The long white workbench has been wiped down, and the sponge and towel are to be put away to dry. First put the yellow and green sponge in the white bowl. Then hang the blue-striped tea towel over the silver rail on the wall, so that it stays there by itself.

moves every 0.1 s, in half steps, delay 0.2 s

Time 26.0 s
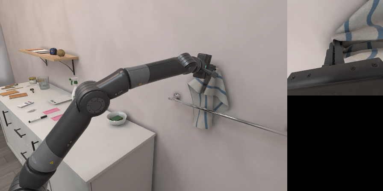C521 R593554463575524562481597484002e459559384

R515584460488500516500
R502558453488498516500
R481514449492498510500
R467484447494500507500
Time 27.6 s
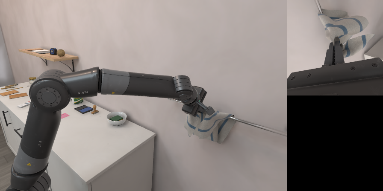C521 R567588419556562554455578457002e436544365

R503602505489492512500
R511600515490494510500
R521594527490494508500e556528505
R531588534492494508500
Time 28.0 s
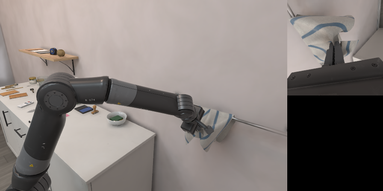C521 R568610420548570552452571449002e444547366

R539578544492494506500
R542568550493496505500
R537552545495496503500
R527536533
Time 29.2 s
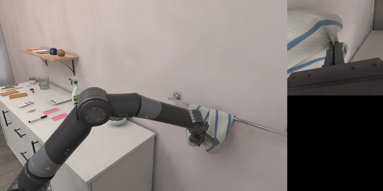C521 R579632433541576549451565442002e463560373

hold
hold
R500500500500500500540
R500500500500500500540
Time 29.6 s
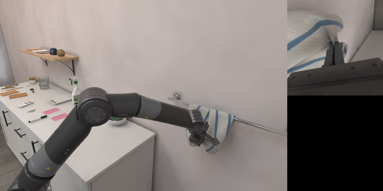C521 R579632433541576550451565442002e463560373

R500500500500500500540
R500500500500500500540
R500500500500500500532
hold
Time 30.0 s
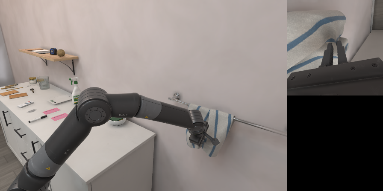C521 R579632433541576550451565442022e463560373

hold
hold
hold
R491494496
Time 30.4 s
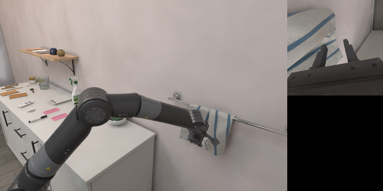C521 R579632433541576550451565442045e463560373

R478488489
R462478479
R447472472
R438468466
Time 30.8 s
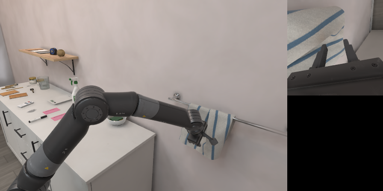C521 R575630431541576550451565442045e459556371

R434466465
R434466465
R436468467
R447474472
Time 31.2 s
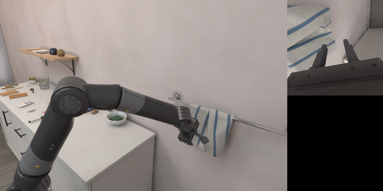C521 R559622422542576550451565442045e445548367

R461480481
R478488489
R491494496
hold
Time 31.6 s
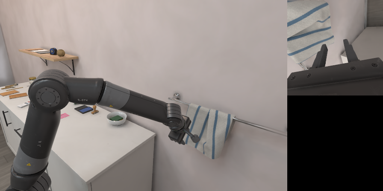C521 R552619419542576549451565442045e435543365

hold
hold
hold
hold
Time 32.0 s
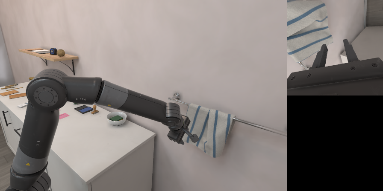C521 R552619419542576549451565442045e435543365

hold
hold
hold
hold
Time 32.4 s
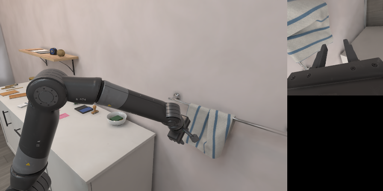C521 R552619419542576549451565442045e435543365

hold
hold
hold
hold
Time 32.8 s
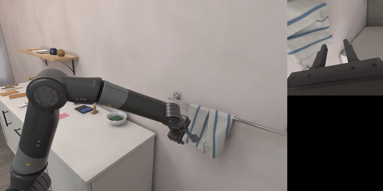C521 R552619419542576549451565442045e435543365

hold
hold
hold
hold
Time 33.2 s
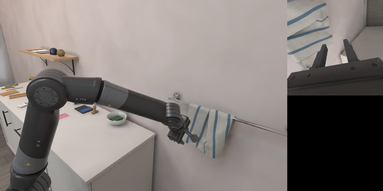C521 R552619419542576549451565442045e435543365

done
